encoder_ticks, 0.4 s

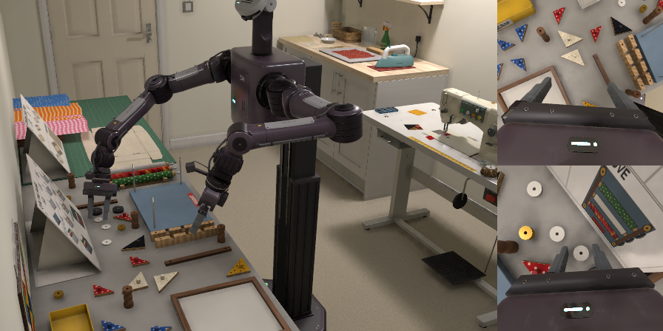R joints 73 21 -106 50 -38 13 -114, 647 -97 22, 23 39 -89, 86 -51 0, 46. L joints 76 101 -83 123 -58 1 -98, 414 379 214, 36 -21 -91, -50 -87 0, 110. Torso joints 800. Base. Camera 818 1696 997, -36 -84 -41, -92 39 1
2874,2282,840,2621,1617,2196,750,46,2913,3192,1098,3443,1391,2064,934,110,800,0,0,2048

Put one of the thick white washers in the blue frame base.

2866,2275,838,2607,1626,2198,747,46,2913,3192,1098,3443,1392,2064,934,110,800,0,0,2048
